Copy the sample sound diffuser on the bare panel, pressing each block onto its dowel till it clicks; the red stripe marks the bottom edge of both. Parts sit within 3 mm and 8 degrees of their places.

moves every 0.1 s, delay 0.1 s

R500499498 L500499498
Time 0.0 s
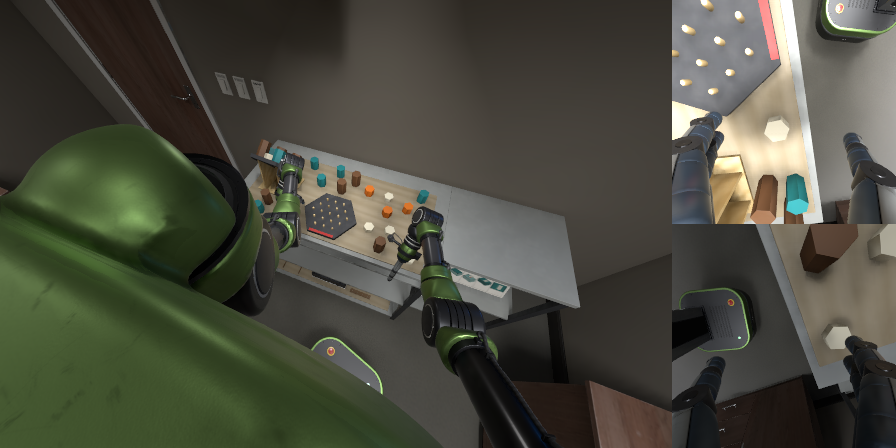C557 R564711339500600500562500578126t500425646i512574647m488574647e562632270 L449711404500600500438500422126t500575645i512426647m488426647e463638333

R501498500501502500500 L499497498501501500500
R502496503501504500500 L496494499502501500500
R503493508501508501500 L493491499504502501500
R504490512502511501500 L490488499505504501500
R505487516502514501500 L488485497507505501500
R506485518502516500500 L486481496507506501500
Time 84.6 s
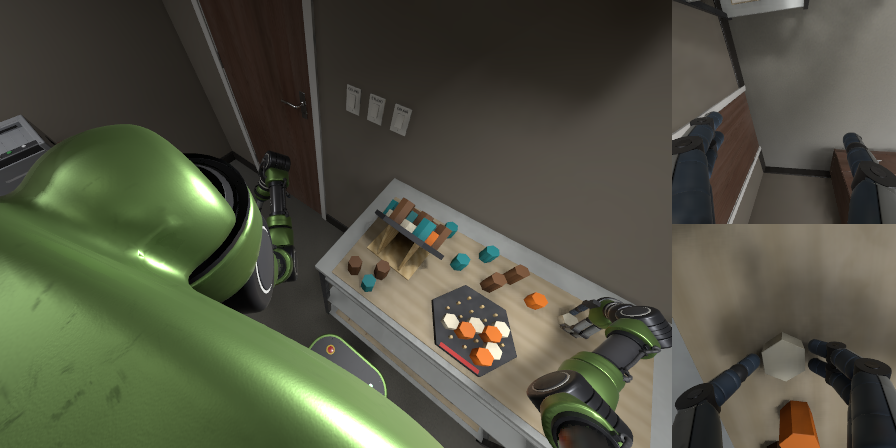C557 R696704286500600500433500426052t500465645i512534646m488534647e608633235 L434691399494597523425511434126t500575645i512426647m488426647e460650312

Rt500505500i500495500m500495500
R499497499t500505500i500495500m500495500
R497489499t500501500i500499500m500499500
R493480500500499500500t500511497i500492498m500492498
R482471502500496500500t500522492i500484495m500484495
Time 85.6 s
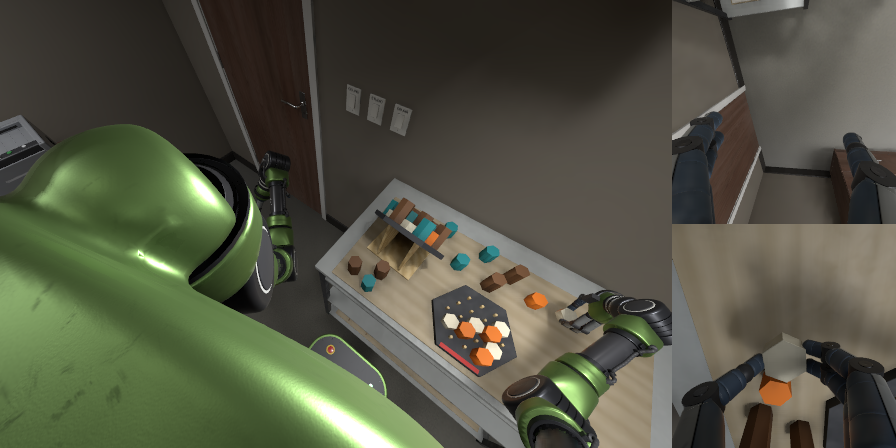C557 R684691288500600500441500419037t500473644i512528646m488528646e597641232 L434691399494597523425511434126t500575645i512426647m488426647e460650312

R431487510499483501500
R430489510499483501500
R430490511499483501500
R430491511499483502500
R430496511499483502500
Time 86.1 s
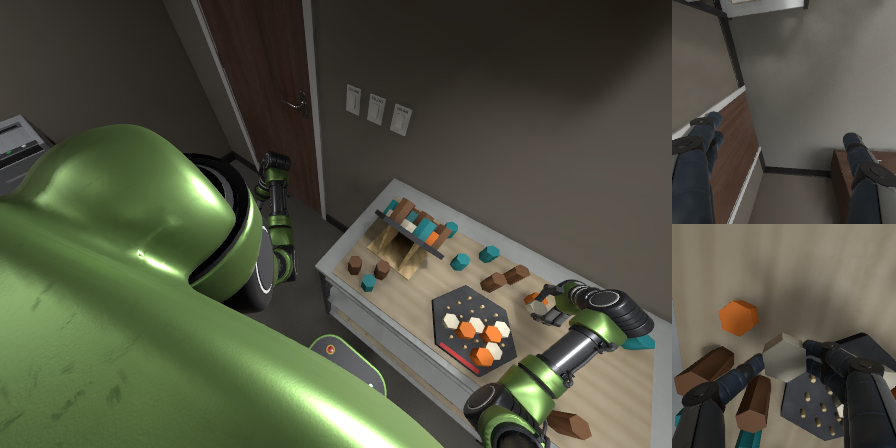C557 R657685292500600498460499408037t500473644i512528646m488528646e581650228 L435691399494597523425511434126t500575645i512426647m488426647e461650312

R432502510499484501500
R441511508500486501500
R453517506500489501500
R469521504500492501500
R482521502
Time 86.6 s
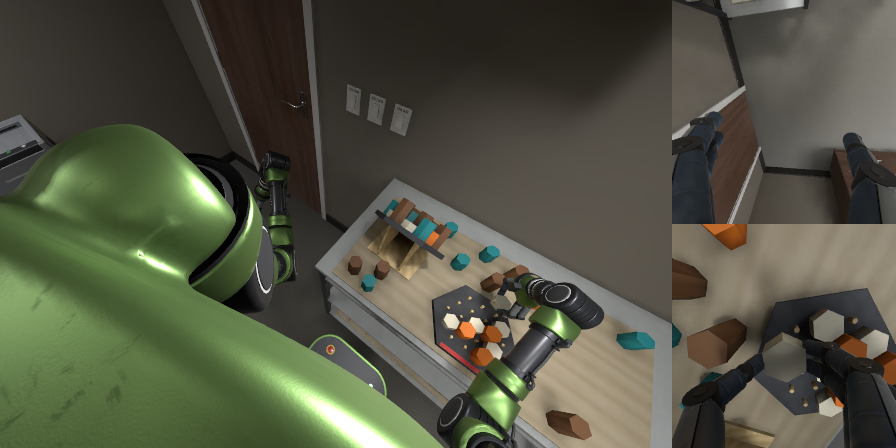C557 R631687297500600497481497402037t500473644i512528646m488528646e568654223 L435691399494597523425511434126t500575645i512426647m488426647e461650313

R492517500
R497513499
hold
hold
hold
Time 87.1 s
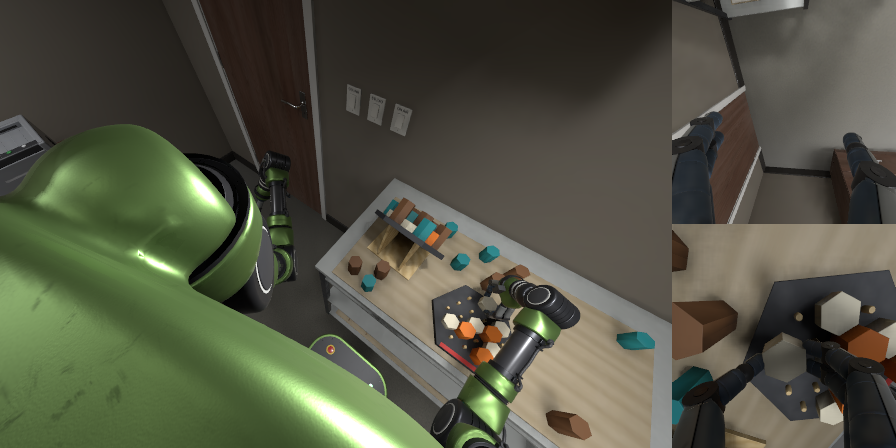C557 R627693297500600497484497401037t500473644i512528646m488528646e565655221 L435691399494597523425511434126t500575645i512426647m488426647e461650313

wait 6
R500501499500499500500
R500504499
R500509499
R500513499
R500516499
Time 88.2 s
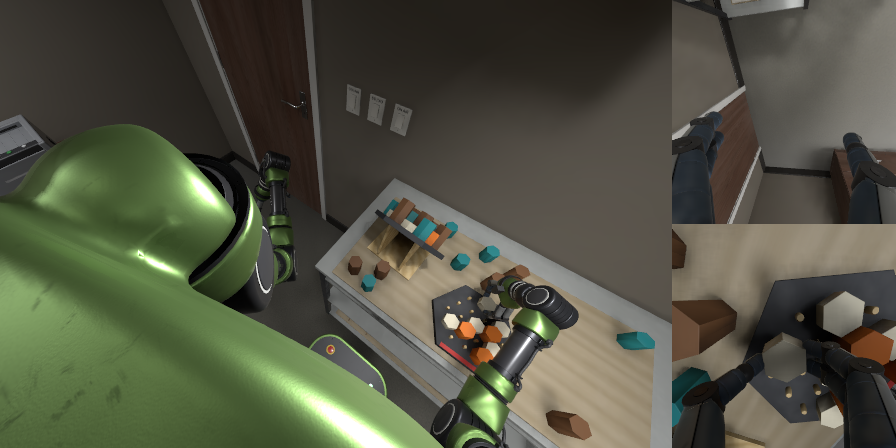C557 R627695297500600497485497401037t500473644i512528646m488528646e565655221 L435691399494597523425511434126t500575645i512426647m488426647e461650313

R500517499
R500513498
hold
hold
hold
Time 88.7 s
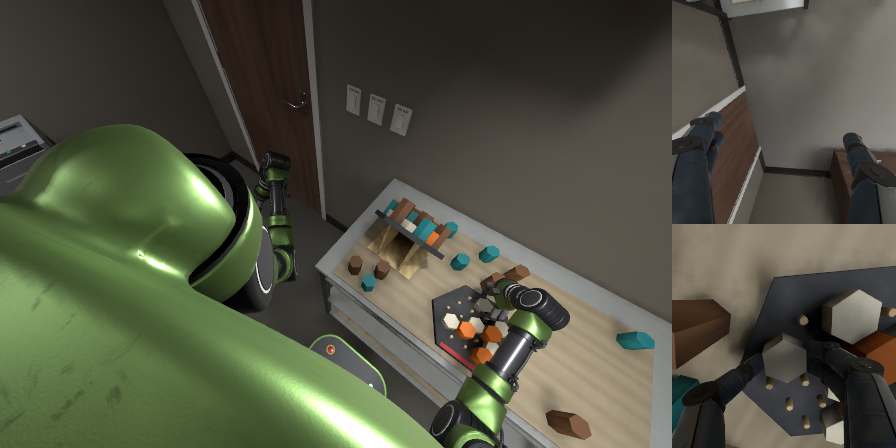C557 R627700298500600497485497401037t500473644i512528646m488528646e565655221 L435691399494597523425511434126t500575645i512426647m488426647e461650313

hold
R500501499t500513496i500487497m500487497
R500498499t500499500i500499500m500499500
R500490499t500499500i500501500m500501500
R500479499t500498500i500503500m500503500
R502465502500499500500t500497500i500503500m500503500
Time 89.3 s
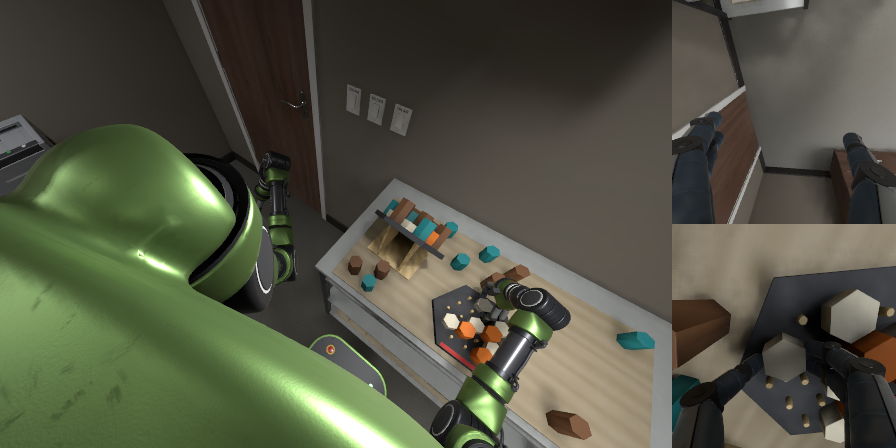C557 R627699297500600497485497401042t500471644i512530647m488530647e565655220 L435691399494597523425511435126t500575645i512426647m488426647e461650313

R504457507500498500500
R510459521500495500500m500502500
R517467536501493500500t500498501i500501500
R524479549501490500500t500498501
R527489556501489500500t500498501
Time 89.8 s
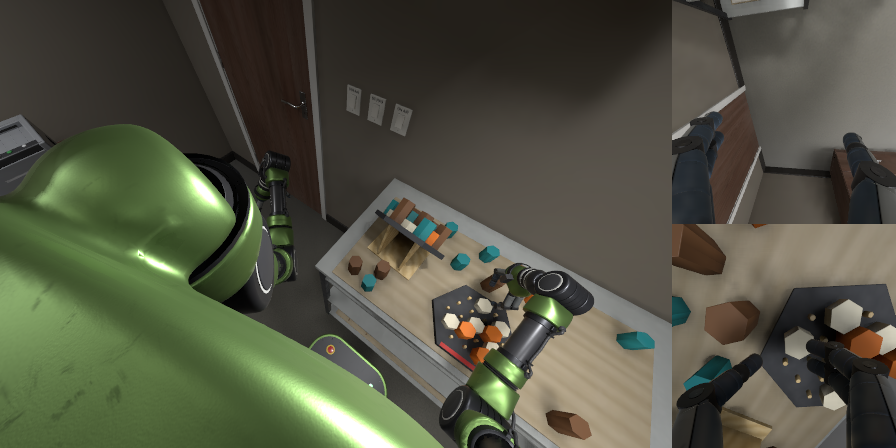C557 R630685303500600497489497401047t500468645i512532647m488532647e571653227 L435691399494597523425511434126t500575645i512426647m488426647e461650313

R528495559501488500500
R528497560502488500500
R528497560502488500500
R528497558502488500500
R525498552502489500500
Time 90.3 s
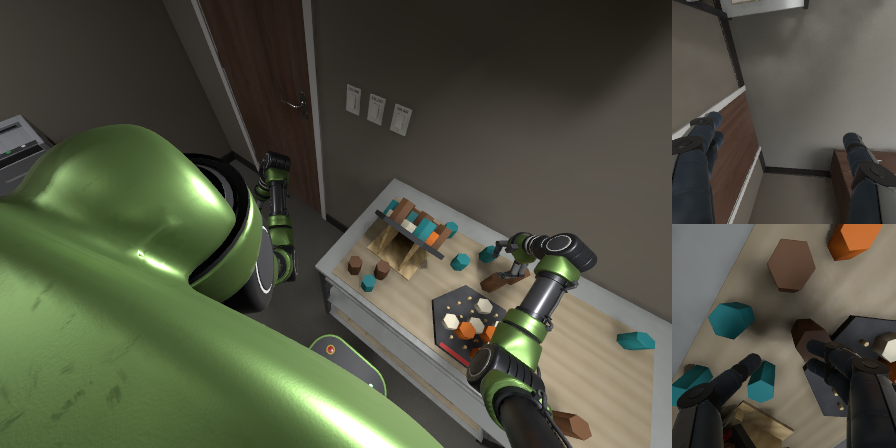C557 R642683329500600498507498400049t500466646i512532646m488533647e586642246 L435691398494597523425511434126t500575645i512426647m488426647e461650312

R521500544502491500500
R515504532502494500500
R510508520502496499500
R505510510
R502509503
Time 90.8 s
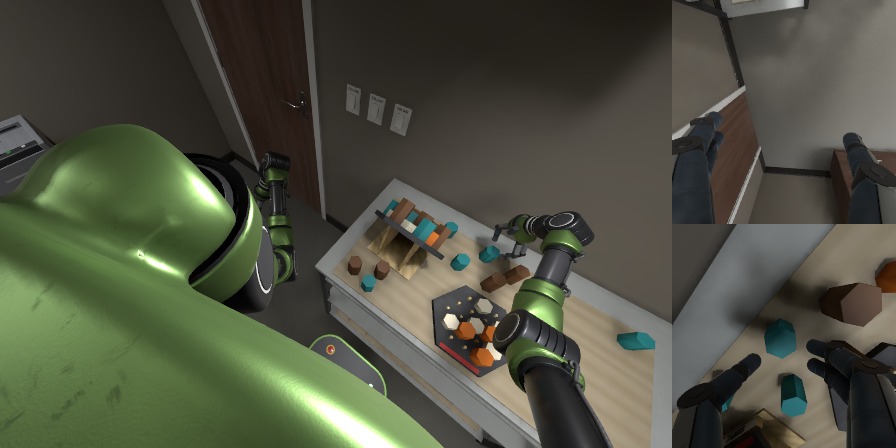C557 R648684344500600499517499402049t500466646i512532646m488533647e596626260 L434691398494597523425511434126t500575645i512426647m488426647e460650312

R501505501
hold
hold
R500500498
hold
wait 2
